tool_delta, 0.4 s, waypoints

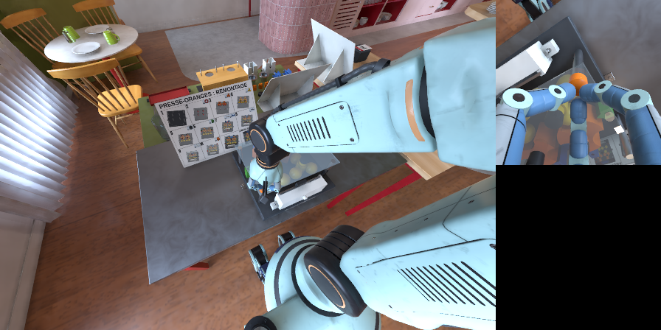R 51 497 234, 1 100 1, -80 0 60, 6, tips 0 -12 144, 9 5 143, -9 5 143. Base. Camera 1488, 0 85 53, 100 0 0

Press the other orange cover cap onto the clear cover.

R500500500500500500497t500503503i499499504m501499504 B500500500
